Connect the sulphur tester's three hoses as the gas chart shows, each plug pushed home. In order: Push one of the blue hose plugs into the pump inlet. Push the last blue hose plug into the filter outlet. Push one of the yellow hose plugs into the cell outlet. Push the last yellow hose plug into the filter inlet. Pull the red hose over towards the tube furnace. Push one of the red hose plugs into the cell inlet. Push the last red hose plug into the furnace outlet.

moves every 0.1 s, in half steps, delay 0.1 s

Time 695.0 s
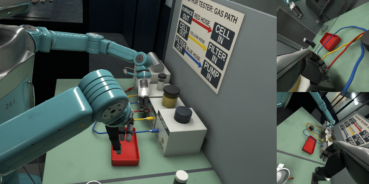C531 R505601362515599496523500597030t515524624i521569625m504569625e435579311 L525649469517598493492508599020t515471625i521435625m504437626e458601532

Li500499500
hold
hold
hold
L497478499
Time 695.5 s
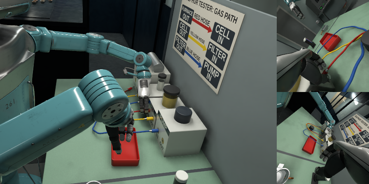C531 R505601362515599496523500597030t515524624i521569625m504569625e435579311 L525649469516598493492508599026t515474625i521432626m504433625e458601532

L495456499
L492450498
L488460500
L481472514498492501500
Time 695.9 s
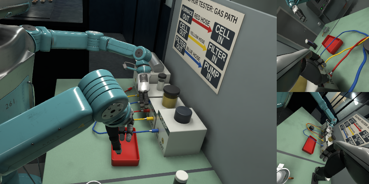C531 R505601362515599496523500597030t515524624i521569625m504569625e435579311 L524640469517598493492508599026t515474625i521432626m504433625e457597534

L472480531500484500500
L462486553500474500500e449480562
L456488569501468502500
L454492582501462502500
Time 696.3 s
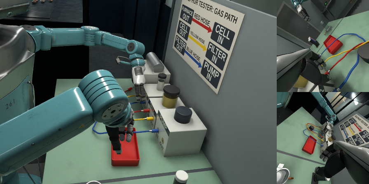C531 R505601362515599496523500597030t515524624i521569625m504569625e435579311 L516637479517598497475508597026t515474625i521432626m504433625e447594546

L456496585501462502500
L466500582501464502500
L474502577501464502500
L481506573501466502500
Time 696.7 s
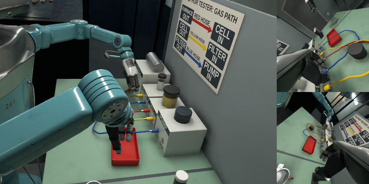C531 R505601362515599496523500597030t515524624i521569625m504569625e435579311 L509636496517599502450507586026t515474625i521432626m504433625e431592557

L481508573501466502500
L484508570501468502500
L485510568501470502500
L488512566503474501500
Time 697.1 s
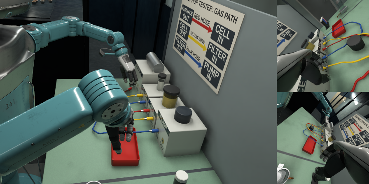C531 R505601362515599496523500597030t515524624i521569625m504569625e435579311 L505638511515599506431506572026t515474625i521432626m504433625e420590561

L489514563502476499500
L493522558500480500500
L499530552500482500500
L502532546501486502500
